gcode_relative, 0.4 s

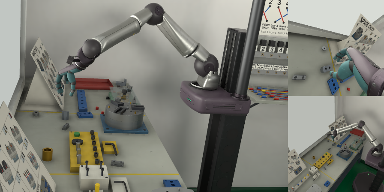R 711 45 126, -2 0 -100, 73 -68 -1, 44, tips 15 17 125, 23 77 125, 6 77 126, -10 40 66, -21 39 60. Base. Camera 806 1627 631, -26 -92 -30, -97 23 11

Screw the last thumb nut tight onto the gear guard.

G91 G1 X67.6 Y2.0 Z-32.0 A0.1 B0.1 C4.6 S44.8
